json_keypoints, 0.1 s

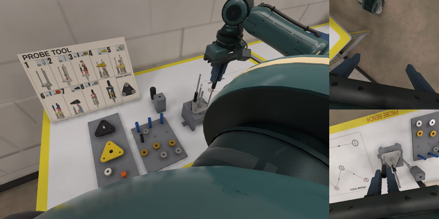R 267 -489 1042, 0 0 -100, 33 94 0, 13. L 278 361 982, 0 -1 -100, -29 96 -1, 110. Base. Head -45 49. Camera 85 -55 1369, 47 -47 -75, -70 -71 0
{"right": {"points": [267.1, -489.1, 1161.7, 261.6, -504.6, 1041.7, 272.6, -473.6, 1041.7]}, "left": {"points": [277.9, 361.2, 1102.5, 259.1, 422.8, 982.1, 296.8, 298.4, 982.8]}, "base": [0.0, 0.0, 0.000], "head": [-0.781, 0.848]}

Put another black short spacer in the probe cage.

{"right": {"points": [267.0, -489.1, 1156.7, 263.7, -498.5, 1036.7, 270.4, -479.7, 1036.7]}}
